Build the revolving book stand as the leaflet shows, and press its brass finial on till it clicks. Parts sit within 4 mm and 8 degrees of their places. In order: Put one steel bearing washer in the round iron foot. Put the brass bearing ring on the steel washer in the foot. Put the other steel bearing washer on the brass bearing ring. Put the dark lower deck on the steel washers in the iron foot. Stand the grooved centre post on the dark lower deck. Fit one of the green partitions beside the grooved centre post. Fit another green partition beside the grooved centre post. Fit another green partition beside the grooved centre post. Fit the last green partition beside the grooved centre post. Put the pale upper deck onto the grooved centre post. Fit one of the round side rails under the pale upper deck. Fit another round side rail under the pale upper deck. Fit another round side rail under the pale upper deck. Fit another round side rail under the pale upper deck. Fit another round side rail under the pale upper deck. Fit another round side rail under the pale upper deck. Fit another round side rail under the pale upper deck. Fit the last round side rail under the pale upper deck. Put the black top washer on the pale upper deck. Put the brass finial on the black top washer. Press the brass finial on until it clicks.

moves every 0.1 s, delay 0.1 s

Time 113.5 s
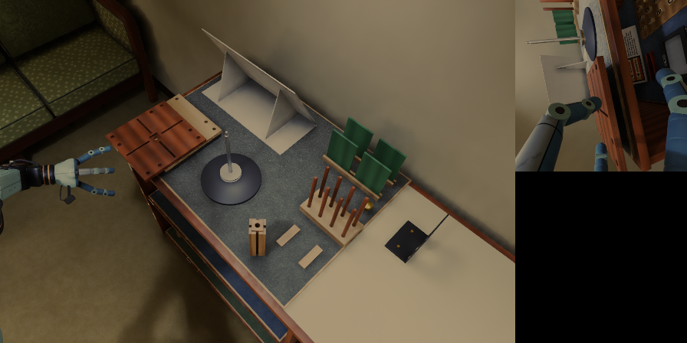C557 R384749411591523533464584540099t500492646i571541647m429541647e353675331

R496505508489482476500
R496506509489483475500
R497507509490484475500
R497507510492484475500
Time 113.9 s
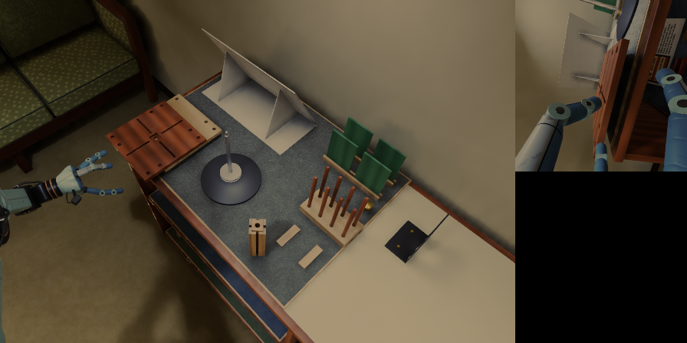C557 R382750415584498554491598518099t500492646i571541647m429541647e353684331

R497505509494487478500
R498505508496490483500
R499503505498494491500
hold
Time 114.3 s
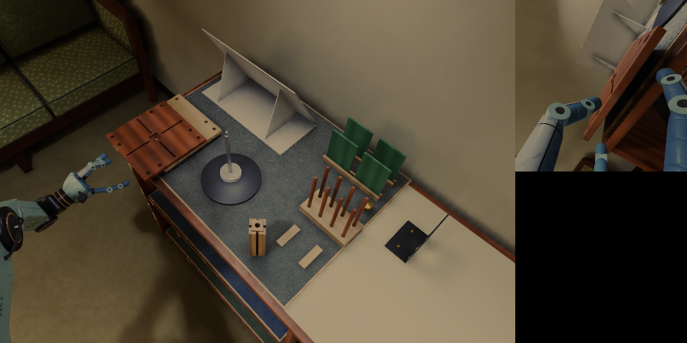C557 R381752419573483566512599512099t500492646i571541647m429541647e355690331

hold
hold
R510498501
R518498502499500501500
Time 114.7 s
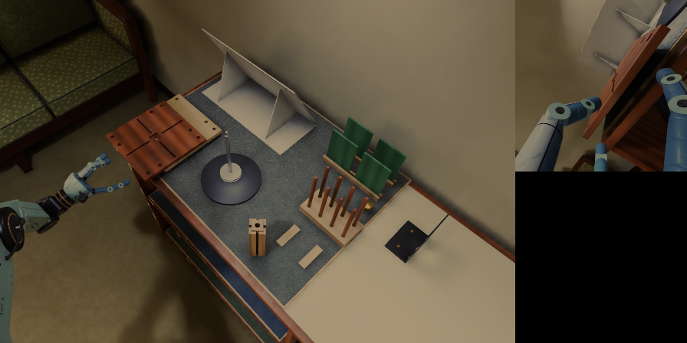C557 R381752419572483567513598512099t500492646i571541647m429541647e356691331

R521498506499499501500
R519499510
R518499513
R517500515
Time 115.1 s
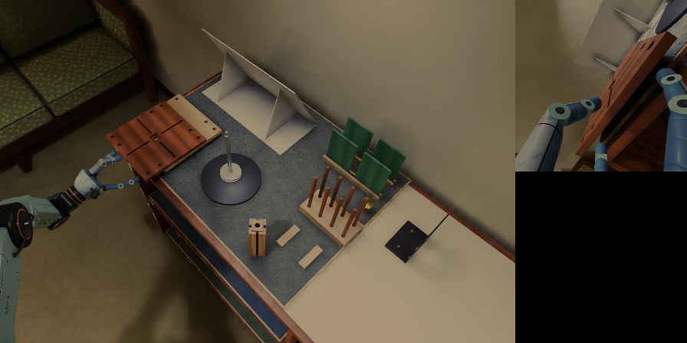C557 R390751423572484568512599511099t500492646i571541647m429541647e362689334

R516500515
R516499514
R512498511
R509497508
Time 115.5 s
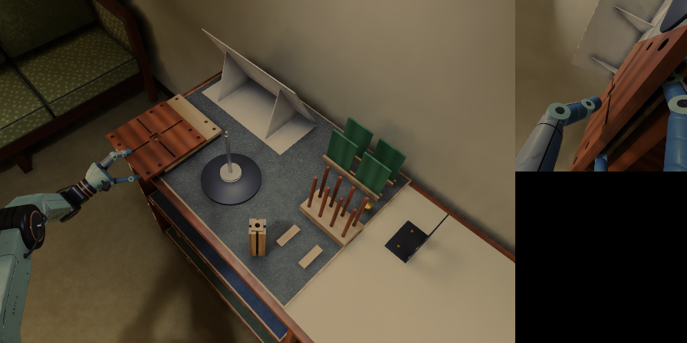C557 R397751429572484568512599511099t500492646i571541647m429541647e367692335

R504498504
hold
hold
Rt500511494
Rt500526480
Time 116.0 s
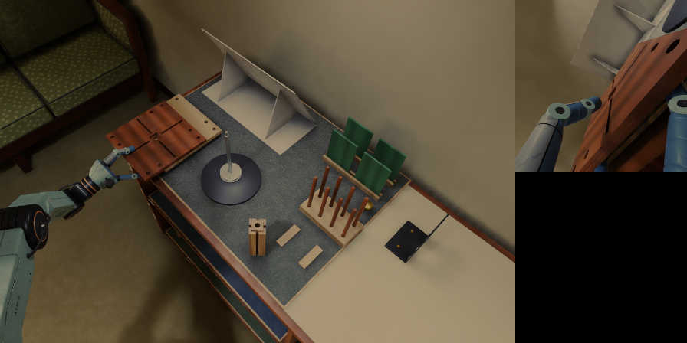C557 R398750430572484568512599511099t500492646i571541647m429541647e368692335

Rt500526478
Rt500522475
Rt500518473m500498500
Rt500517473i500497501m501495500
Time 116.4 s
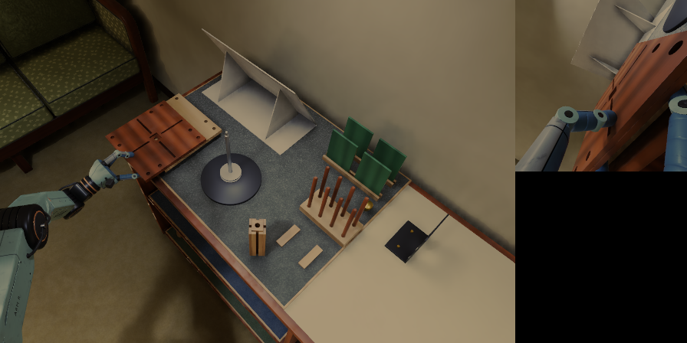C557 R398750430572484568512599511106t500514629i571544646m428545646e368692335

Rt500516472i499493502m499491500
Rt500516472i499488503m500486501
Rt500515472i498483504m500484502
Rt500515472i495481505m501483504
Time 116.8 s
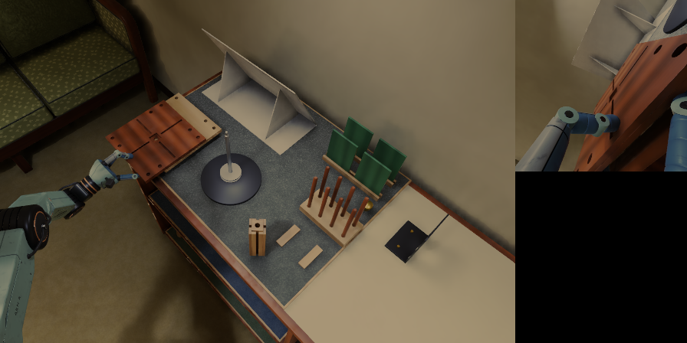C557 R398750430572483568512599512107t500516625i572545645m430544645e368693335

hold
hold
R498496500501500499500
R498491499502500497500
R498487499502500497500
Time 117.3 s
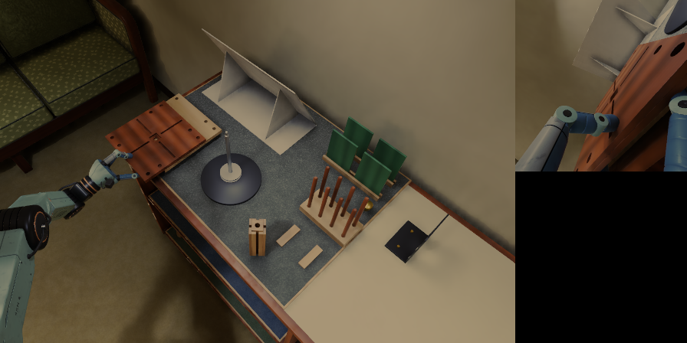C557 R398749430571481567514598513107t500516624i572544646m428544645e367693335

R498482499503500497500
R499480499503500497500
R500483499503500497500
R500488500
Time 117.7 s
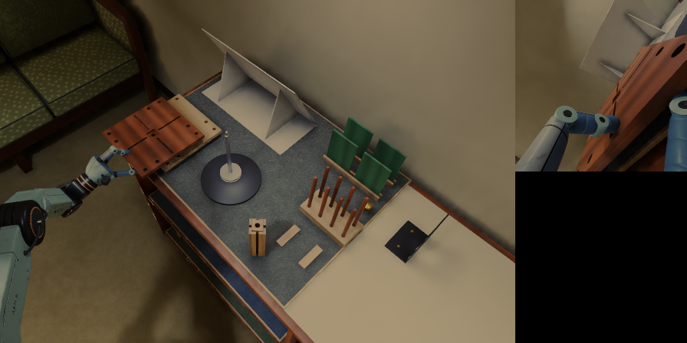C557 R397742430571477567517597515108t500516623i572545645m428546645e367687335

R500495500502500499500
R500498500502500499500
hold
R502497499502500498500
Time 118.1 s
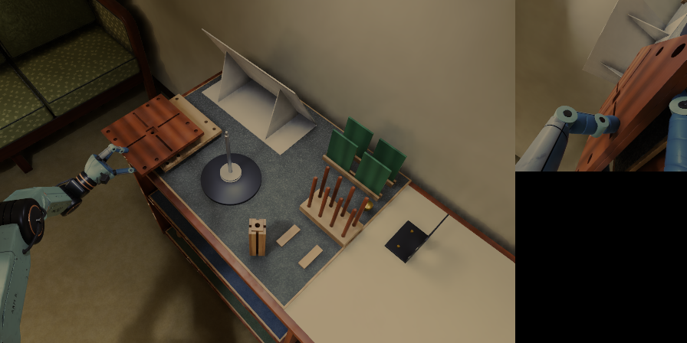C557 R397741430571477567517597516108t500516623i572545645m428546645e367687335

R510487496
R519476492
R528467488
R532462486
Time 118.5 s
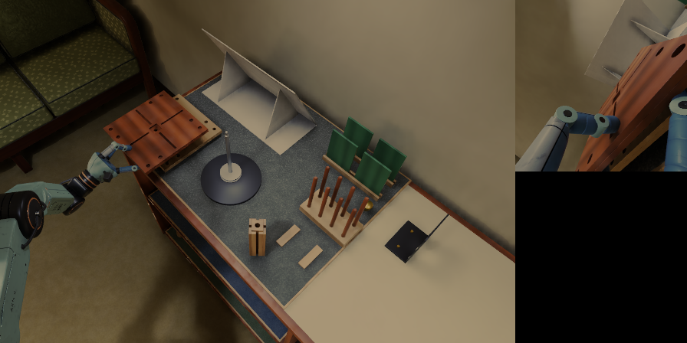C557 R404732427570476567518597516109t500516623i572545645m428546645e372675336

R534459486
R533459486
R534459486
R534459487
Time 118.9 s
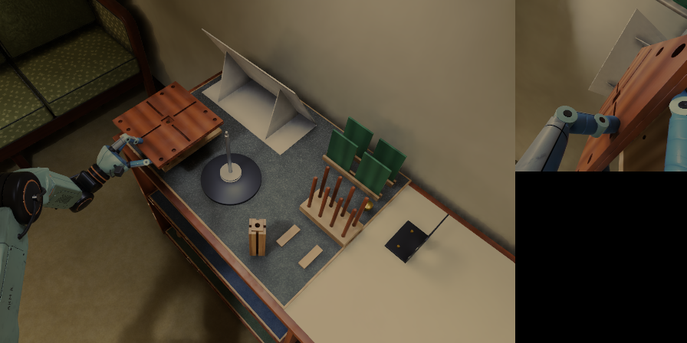C557 R419715421570476567517597516109t500516623i572545645m428546645e382655334

R533458487501501500500
R533458487
R535461485501500500500
R537466483
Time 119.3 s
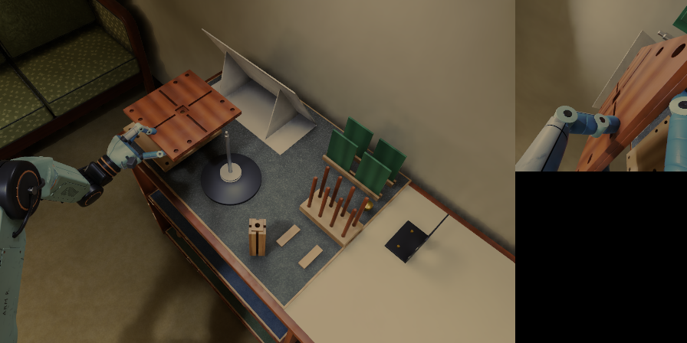C557 R433698415570478567516597516109t500516623i572545645m428546645e391637327

R540474478501501500500
R543484473
R543493471
R542497471501500500500
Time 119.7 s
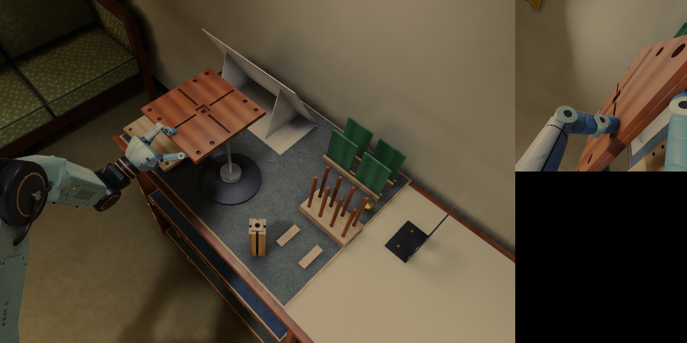C557 R449690406571479567515598515109t500516623i572545645m428546645e400628321

R534500475
R524501481
R513500490
hold
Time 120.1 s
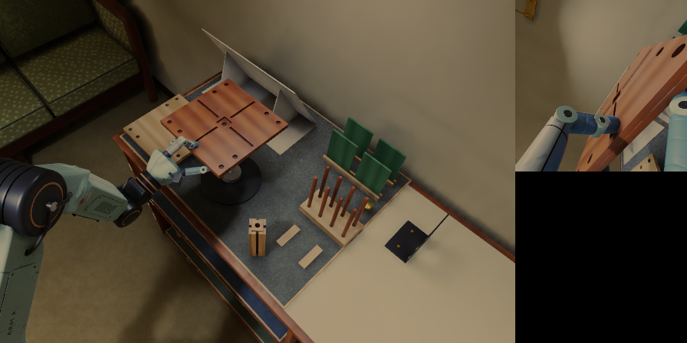C557 R463691396571480567514598515109t500516623i572545645m428546645e410625317

hold
hold
R499508500
R499516500501501498500
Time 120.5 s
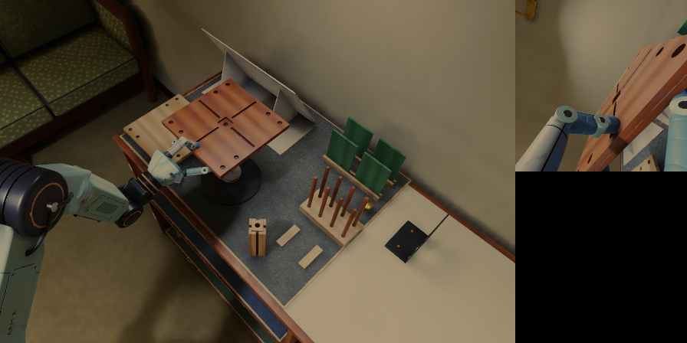C557 R463692396571479567514598515109t500516623i572545645m428546645e410626317

R500519500
R500516500
R500515499
R500515500
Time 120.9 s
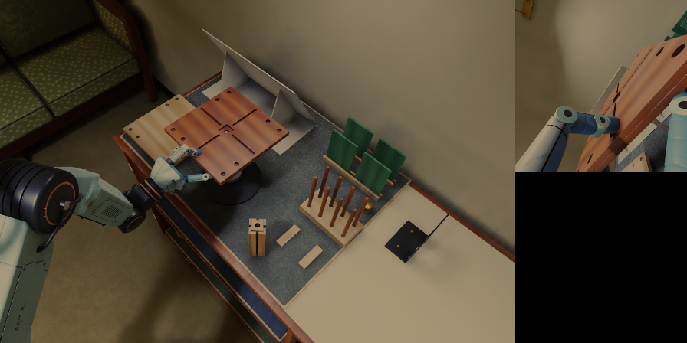C557 R463700396572479567515598515109t500516623i572545645m428546645e411632321

R500519500
R500525500
R500534500
R500540500
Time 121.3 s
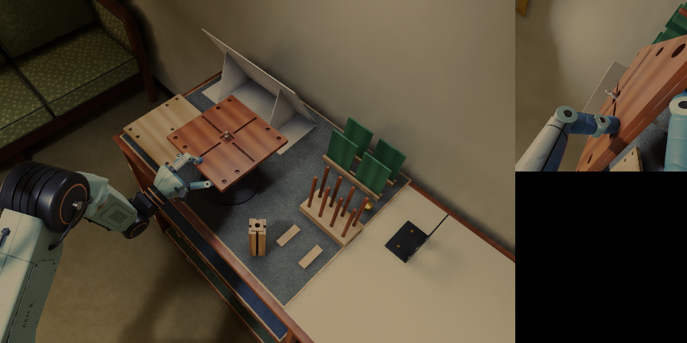C557 R463709396572479567515598515109t500516623i572545645m428546645e412638324

R499543500
R499544500
R500544500
R500544500
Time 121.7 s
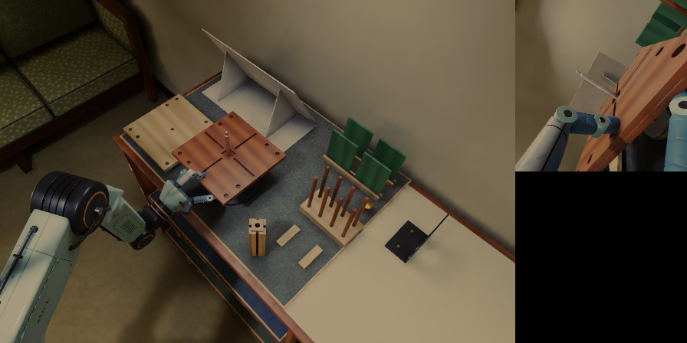C557 R463731396572479566515598515109t500516623i572545645m428546645e414660332

R500538500
R500529500
R500520500
R500513500
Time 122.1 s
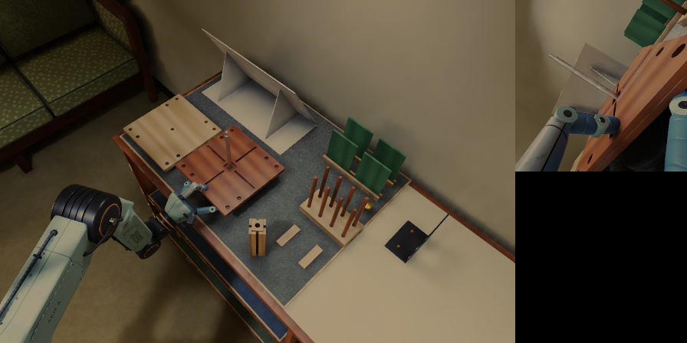C557 R463744396572479566515598515109t500516623i572545645m428546645e414671334

R500506500
R500502500
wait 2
Rt500487512i510505494m491505495
Rt500480516i516508490m486507491
